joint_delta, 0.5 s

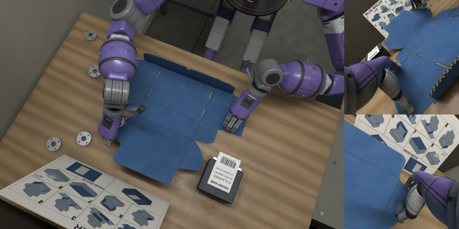R joints 95 36 -54 70 47 -78 37, 665 -262 857, -16 3 -99, 97 -20 -17, 27, tips 16 18 107, 16 76 108, 6 44 74, -10 40 66. L joints 72 48 -63 134 26 -83 57, 436 98 816, 2 2 -100, -96 27 -1, 96, tips 15 12 123, 21 -106 124, 4 -106 125, -12 -107 122. Torso joints 367. Base. Camera 798 1 1792, -27 -12 -96, -38 93 -1

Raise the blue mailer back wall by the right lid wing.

R508543521597522435519501t500500500i500501499r500500500 L500498498487515500494500t500500500i500500500m499502502r500500500
